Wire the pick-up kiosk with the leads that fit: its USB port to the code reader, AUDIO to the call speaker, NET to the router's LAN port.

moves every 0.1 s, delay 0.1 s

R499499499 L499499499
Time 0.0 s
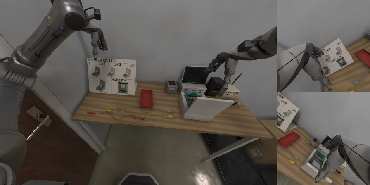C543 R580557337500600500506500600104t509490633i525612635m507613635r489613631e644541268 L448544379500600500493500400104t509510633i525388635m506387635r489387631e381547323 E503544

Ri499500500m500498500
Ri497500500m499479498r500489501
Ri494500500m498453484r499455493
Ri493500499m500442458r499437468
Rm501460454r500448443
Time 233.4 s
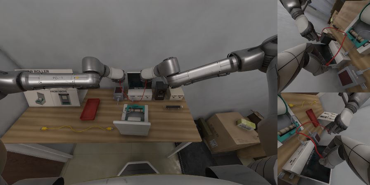C547 R509606377506584553400501510000t517539634i517561636m507548568r489546560e608531321 L464606375493587549401500486000t517461634i518440636m507451568r489453560e366549306 E497548

Rt506515495 Lt500491497
Rt506515495 Lt500491498
Rt506515495 Lt500491498
Rt506515495 Lt500491497
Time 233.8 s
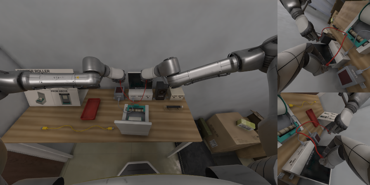C547 R510606378506584553400501510000t517539634i517561636m507548568r489546560e608531321 L464606375493587549401500486000t517461634i518440636m507451568r489453560e367549307 E497548

Rt506515495 Lt500491497
Rt506515495 Lt500491497
Rt506515495 Lt500491497
Rt506515495 Lt500491497
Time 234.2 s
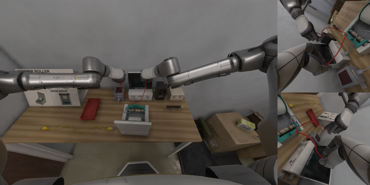C547 R510606378506584553400501510000t517539634i517561636m507548568r489546560e608531321 L464606375493587549401500486000t517460634i518440636m507451568r489453560e367549307 E497548

R502500498t506515495 L502500499t500491497
R508502496t506515495 L508502498499501500500t500491497
R516504493t506515495 L516504496t500491497
R524507490499500500500t506515495 L524508494498502500500t500491497
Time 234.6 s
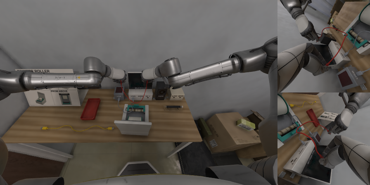C547 R513607376506584553400501510000t517539634i517561636m507548568r489546560e612532319 L468608375494587549401500487000t517460634i518440636m507451568r489453560e370550308 E497548

R529511488t506515495 L529512493498502500500t500491497
R529513488498499500500t506515495 L530514493498502500500t500491497
R528515488t506515495 L528514493498502500500t500491497
R525516490499500500500t506515495 L526515493498503499500t500491498
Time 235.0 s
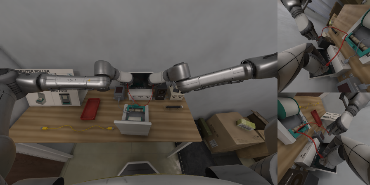C547 R525613372505585552400501509000t517539634i517561636m507548568r489546560e620534311 L479613372495589546400499490000t517460634i518440636m507451568r489453560e377556315 E497548

R523518491499500500500t506515495 L524516492497503499500t500492498
R521520492498500500500t506515495 L522518492497503500500t500491497
R519521493t505515495 L521520491497503500500t500491497
R518524493499500500500t505515495 L521522492498503499500t500491497
